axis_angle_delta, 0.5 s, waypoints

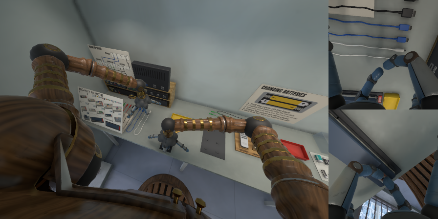R 398 108 36, 0 0 -100, -100 0 0, 6, tips 0 -13 163, 146 0 157, 0 13 163, -146 0 157. L 594 382 78, -1 0 -100, 64 77 -1, 7, tips 0 13 163, 146 0 158, 0 -13 163, -146 0 158. Base. Head 20 52. Camera 107 29 839, 58 21 -79, 34 -94 0

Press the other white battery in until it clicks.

right position: 0.0 0.0 1.0; rotation: -0.93 0.12 -0.36 0.1; gripper: 2.3; thumb: 0.0 -0.7 0.2; index: 0.0 0.0 0.0; middle: 0.1 0.8 0.2; ring: 0.0 0.0 0.0
left position: 0.0 0.0 0.0; gripper: 0.7; thumb: 0.0 0.0 0.0; index: 0.0 0.0 0.0; middle: 0.0 0.0 0.0; ring: 0.1 0.0 0.1
base: 0.0 0.0 0.0
head: -0.1 0.0
